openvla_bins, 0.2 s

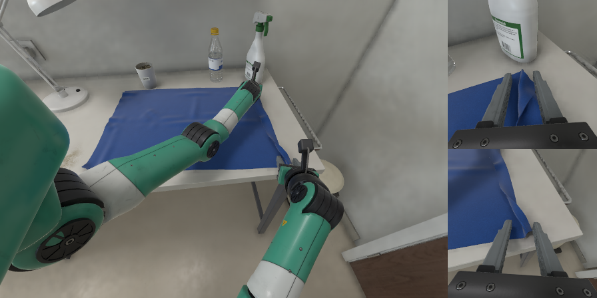R 187 35 524, 15 -24 96, 98 15 -12, 36. L 128 -277 785, 20 -40 89, 97 17 -14, 36. Base. Head 80 50. Camera 558, 0 -64 -77

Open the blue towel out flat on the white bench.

126 116 114 126 127 127 114 126 118 112 121 125 128 114 128 128 128 128 128
